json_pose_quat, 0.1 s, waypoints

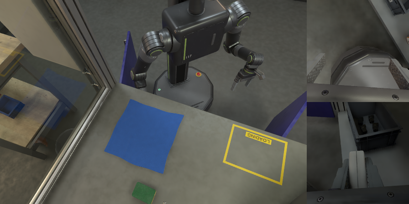R 352 -271 370, 65 50 -57, 61 -79 0, 24. L 305 236 583, 19 -26 -95, 3 -96 27, 110. Camera 739 -429 1666, -46 9 -88, 37 93 -9
{"right": {"position": [0.352, -0.271, 0.370], "rotation": [0.149, -0.837, -0.286, -0.441], "gripper": 0.024}, "left": {"position": [0.305, 0.236, 0.583], "rotation": [0.135, 0.986, 0.026, 0.092], "gripper": 0.110}}

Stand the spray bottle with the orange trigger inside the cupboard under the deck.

{"right": {"position": [0.389, -0.310, 0.336], "rotation": [0.131, -0.851, -0.254, -0.441], "gripper": 0.000}, "left": {"position": [0.304, 0.237, 0.584], "rotation": [0.140, 0.985, 0.028, 0.097]}}
